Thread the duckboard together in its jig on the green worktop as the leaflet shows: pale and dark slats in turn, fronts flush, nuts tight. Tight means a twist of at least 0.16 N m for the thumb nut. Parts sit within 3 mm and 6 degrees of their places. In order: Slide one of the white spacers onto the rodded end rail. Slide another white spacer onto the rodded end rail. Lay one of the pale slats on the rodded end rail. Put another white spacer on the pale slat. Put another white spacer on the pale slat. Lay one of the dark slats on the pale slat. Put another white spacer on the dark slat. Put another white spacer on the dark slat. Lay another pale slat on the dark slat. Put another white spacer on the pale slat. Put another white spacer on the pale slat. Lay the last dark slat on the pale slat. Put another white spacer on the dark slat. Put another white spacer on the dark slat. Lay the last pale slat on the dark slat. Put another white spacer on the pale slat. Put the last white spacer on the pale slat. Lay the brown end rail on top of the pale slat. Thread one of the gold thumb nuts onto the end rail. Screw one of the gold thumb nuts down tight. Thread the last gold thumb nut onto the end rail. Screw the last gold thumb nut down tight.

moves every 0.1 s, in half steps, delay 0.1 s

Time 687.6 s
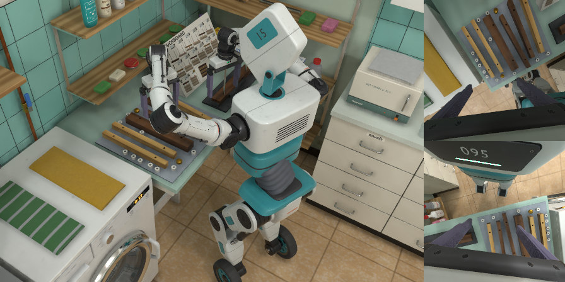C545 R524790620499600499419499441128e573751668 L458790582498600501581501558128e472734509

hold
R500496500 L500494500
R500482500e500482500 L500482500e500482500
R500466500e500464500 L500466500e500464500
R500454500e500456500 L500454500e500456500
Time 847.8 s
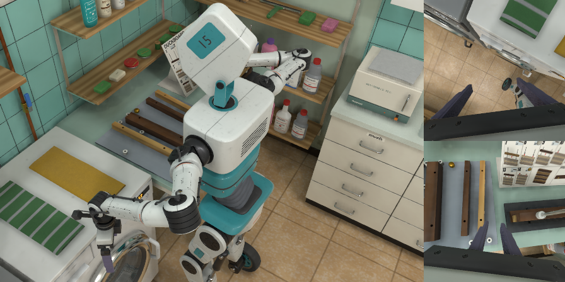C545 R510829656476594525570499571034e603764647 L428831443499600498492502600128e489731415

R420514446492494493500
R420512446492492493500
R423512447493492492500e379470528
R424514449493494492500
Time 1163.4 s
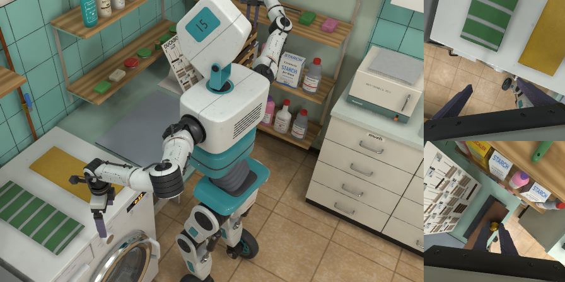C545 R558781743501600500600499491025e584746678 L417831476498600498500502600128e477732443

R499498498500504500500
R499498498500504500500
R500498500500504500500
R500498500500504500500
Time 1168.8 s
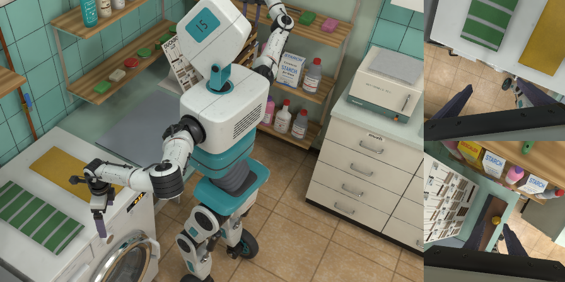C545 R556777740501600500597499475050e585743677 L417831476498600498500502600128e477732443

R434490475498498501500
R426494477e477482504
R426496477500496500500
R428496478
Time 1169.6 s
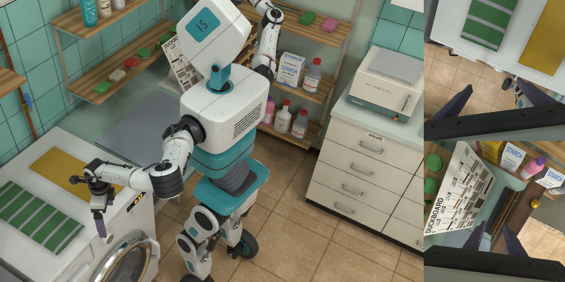C545 R524774730502600499598498478050e574737678 L417831476498600498500502600128e477732443

R435498481501496502500
R453496485
R475498491
R491500496
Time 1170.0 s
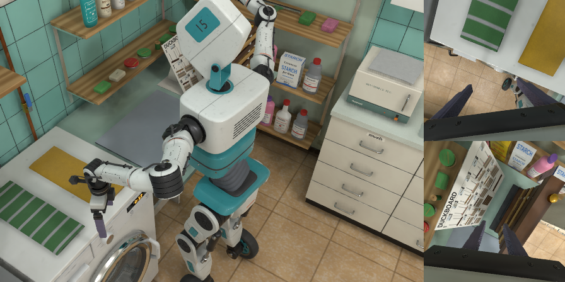C545 R511774726501600500598499480050e566735679 L417831476498600498500502600128e477732443

hold
hold
R488500486500496500500
R475502471500492500500
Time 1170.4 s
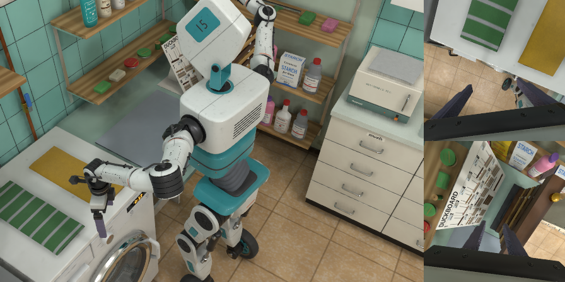C545 R511774725501600500598499480050e565735679 L417831476498600498500502600128e477732443

R458506453500488500500
R448508440500484500540
R445508434500484500540e489490497
R446506432498484501540
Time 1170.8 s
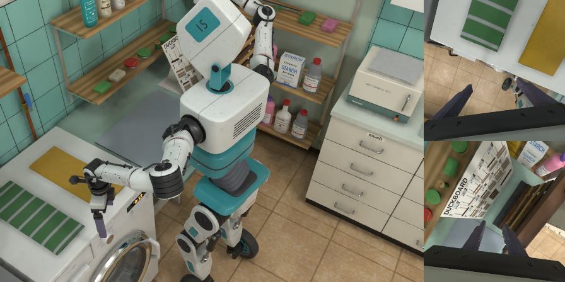C545 R502775716501600500599499489050e564735679 L417831476498600498500502600128e477732443

R446506432498484501540
R446510432498482501540
R444508433498482501540
R444504433498484501538
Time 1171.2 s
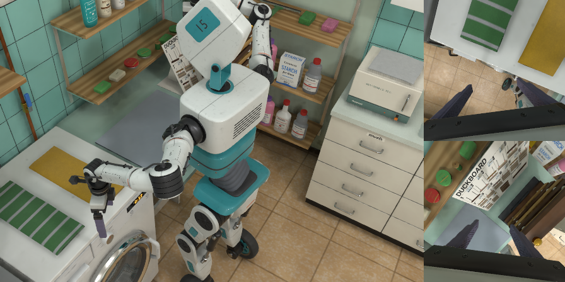C545 R489777699501600500600499503090e560733678 L417831476498600498500502600128e477732443

R444504435500484500500
R442504436500484500500
R442506436498484501500e455486488
R445508437498484501500
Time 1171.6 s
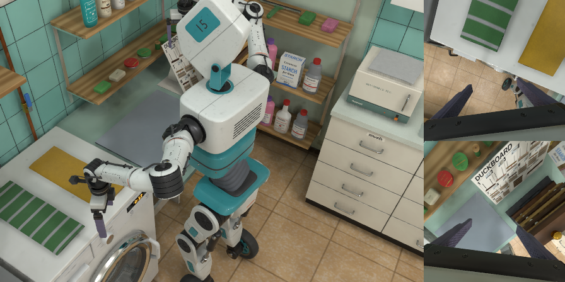C545 R477778686501600501599499514128e551731677 L417831476498600498500502600128e477732443

R458504450500486500500
R473502467500492500500
R487502484498496501500
hold
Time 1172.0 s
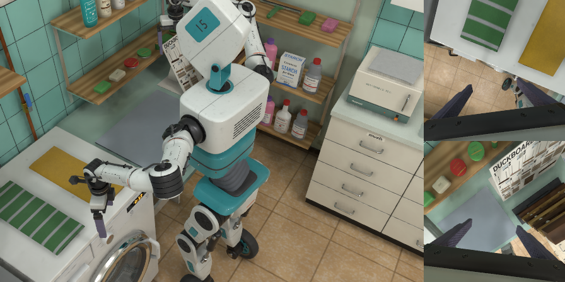C545 R468779675502600501597498524128e542728675 L417831476498600498500502600128e477732443

R500500500
hold
hold
hold
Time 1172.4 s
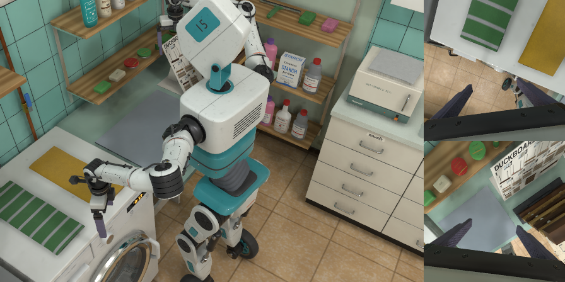C545 R467779674501600500597499524128e542729675 L417831476498600498500502600128e477732443

hold
hold
hold
hold
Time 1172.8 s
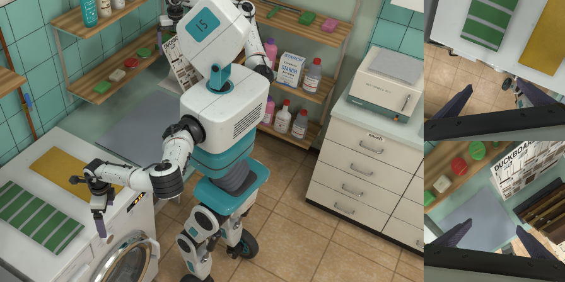C545 R467779674501600500597499524128e542729675 L417831476498600498500502600128e477732443

hold
hold
hold
hold
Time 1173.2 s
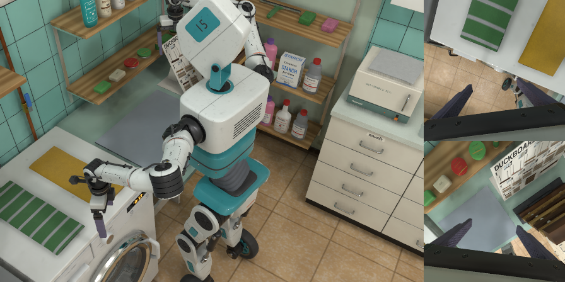C545 R467779674501600500597499524128e542729675 L417831476498600498500502600128e477732443

done
